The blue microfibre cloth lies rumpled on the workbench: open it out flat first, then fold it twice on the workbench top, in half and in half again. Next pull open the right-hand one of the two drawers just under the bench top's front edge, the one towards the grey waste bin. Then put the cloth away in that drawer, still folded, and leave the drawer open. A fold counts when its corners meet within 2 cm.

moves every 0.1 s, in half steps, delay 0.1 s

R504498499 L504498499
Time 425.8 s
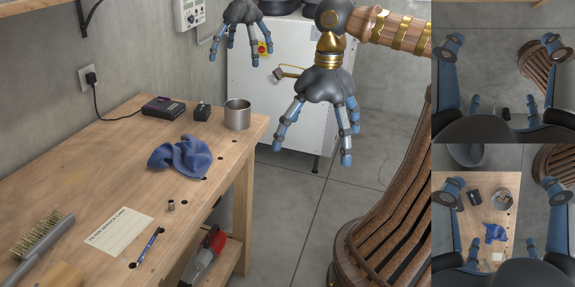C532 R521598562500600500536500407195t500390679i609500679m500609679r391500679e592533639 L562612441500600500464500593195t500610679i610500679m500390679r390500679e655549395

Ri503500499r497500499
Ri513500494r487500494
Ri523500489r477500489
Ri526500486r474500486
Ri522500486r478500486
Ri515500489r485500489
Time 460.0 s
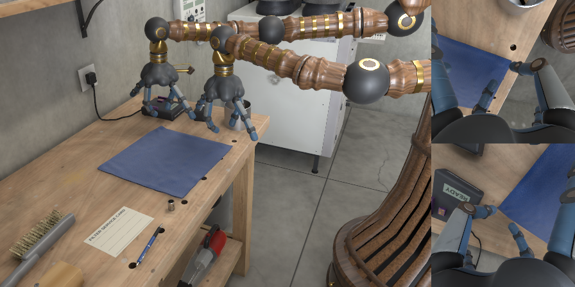C532 R448644547495600500443497418045t500467679i646500657m500532679r354500657e549585585 L505644515500600500578500563045t500532679i646500657m500468679r354500657e592583456

hold
R510528484501502498500 L502530493500494500500
R516560470503504495500 L499562490500488500500
R514566471503502495500 L499566490500490500500
R508552485501502498500 L500552494501494502500
R509540495 L503542497
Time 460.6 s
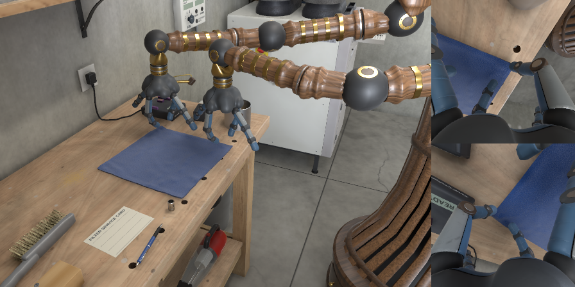C532 R449656542499600501441500419045t500467679i646500657m500532679r354500657e549590578 L504656513501600500574500568045t500532679i646500657m500468679r354500657e593590456

R508534500 L506534498e502514512
R506518500 L504520501e502504512
Rm500501500
Lm500499501
R504506501m501502501
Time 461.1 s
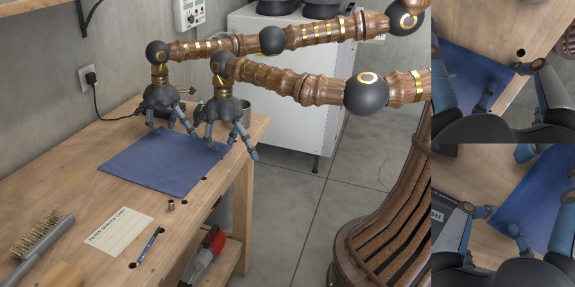C532 R450662541498600500441499419044t500467679i646500657m499531678r354500657e550592577 L504662513499600500573501568044t500532679i646500657m500468678r354500657e593591456

Rt500503500m501499501 Lt500497500m500501501
Rt500506500m501497501 Lt500495500m500503501
Rm501497501
Rt500506500m500496501 Lt500495500m500498501
Rt500506500m500496501 Lt500495500
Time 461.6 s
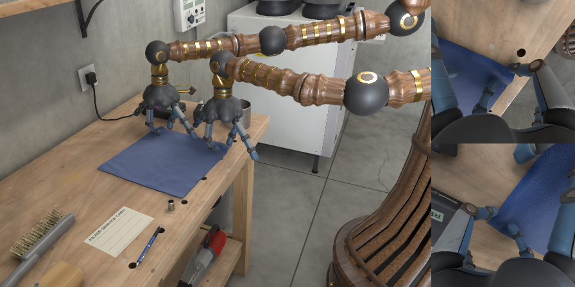C532 R450662541498600500441499419036t500473679i646500657m500528678r354500657e550592577 L504662513499600500573501568037t500527679i646500657m500471678r354500657e593591457

Rt500506500m500496501 Lt500495500
Rt500506500m500496501 Lt500495500
Rt500506500m500501501 Lt500495500
Rt500506500 Lt500495500
Rt500506499 Lt500495500
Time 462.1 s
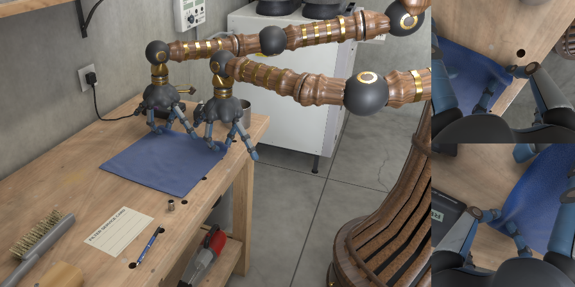C532 R450662541498600500441499419021t500482679i646500657m500523678r354500657e550592577 L504662513499600500573501568031t500520679i646500657m499470678r354500657e593591457

Rt500506500 Lt500495500
Rt500505500m500502501 Lt500495500
Rt500505500 Lt500495500
Rt500505500 Lt500495500
R504506501t500505500 Lt500495500
